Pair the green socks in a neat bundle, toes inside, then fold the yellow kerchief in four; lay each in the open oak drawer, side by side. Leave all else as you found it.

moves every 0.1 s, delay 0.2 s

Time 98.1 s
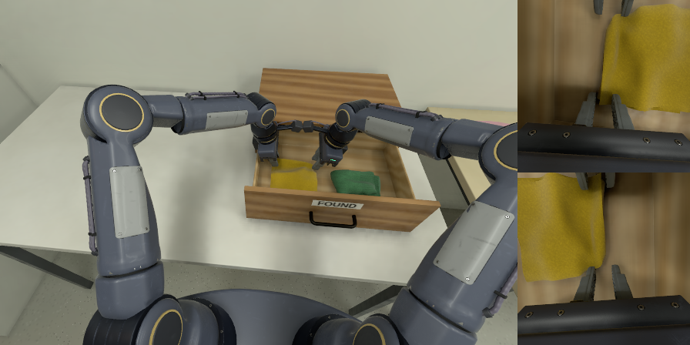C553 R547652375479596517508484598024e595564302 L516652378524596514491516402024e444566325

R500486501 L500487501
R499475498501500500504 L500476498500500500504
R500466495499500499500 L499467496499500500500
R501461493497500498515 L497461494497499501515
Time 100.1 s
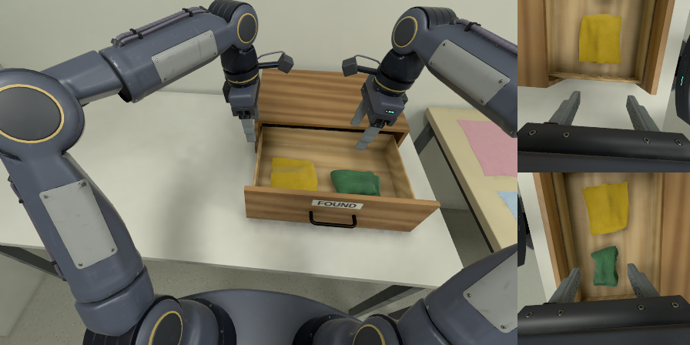C553 R560602356486599501508500600070e593546280 L499602361514599499491500400071e437548304

L499499499
hold
hold
L500499499
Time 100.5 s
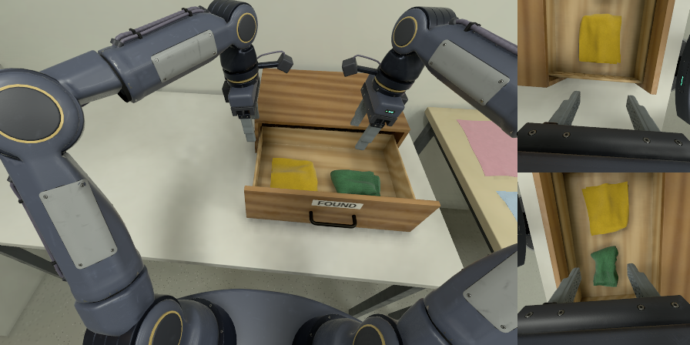C553 R560602356487599501508500600070e593546280 L499602361514599499491500400071e437547304

done
